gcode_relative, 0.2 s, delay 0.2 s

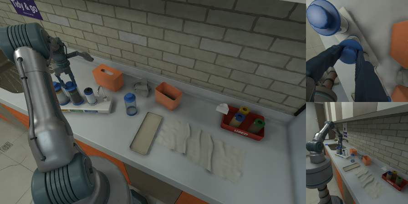R 422 543 211, 0 0 -100, 93 -37 1, 41. Base. Camera 49 -263 901, 56 33 -76, 53 -85 1

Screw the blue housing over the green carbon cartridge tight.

G91 G1 X1.6 Y-1.6 Z0.4 A0.0 B0.0 C0.0 S55.4
